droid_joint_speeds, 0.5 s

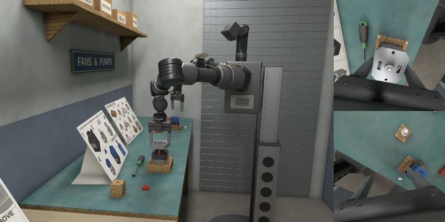R joints 115 50 -128 109 -68 8 94, 484 -391 986, 0 0 -100, 78 -62 1, 94. L joints 101 45 -118 118 -69 -2 75, 449 313 931, 0 0 -100, -100 -7 0, 80. Torso joints 776. Base. Camera 144 1563 1344, 21 -96 -19, -98 -21 0

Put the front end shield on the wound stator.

[0.00, 0.00, 0.00, 0.00, 0.00, 0.00, 0.00, 0.15, -0.03, 0.00, -0.01, -0.01, 0.01, -0.02, -0.02, 0.37, 0.000, 0.000, 0.000, 0.000]
